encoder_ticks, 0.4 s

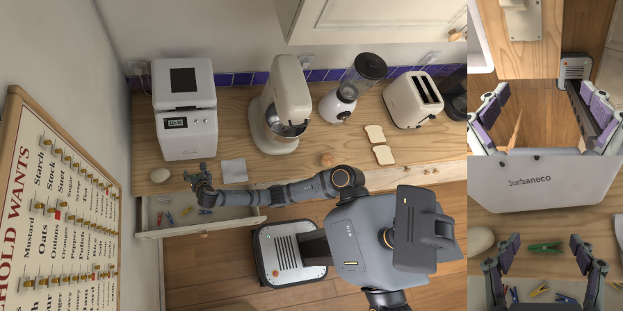R joints 35 3 81 -42 -100 -100, 603 -395 950, 14 -70 -70, -98 0 -19, 80. L joints 0 136 118 132 -70 20, 402 338 1118, 0 0 -100, 0 -100 0, 106. Torso joints 701. Camera 618 -13 2055, -16 -37 -91, -98 15 12
2450,2082,2965,1566,908,906,80,2047,3595,3388,3554,1248,2277,106,701

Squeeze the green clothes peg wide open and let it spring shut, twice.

2467,2126,2980,1690,844,1095,80,2047,3595,3388,3554,1248,2277,106,701
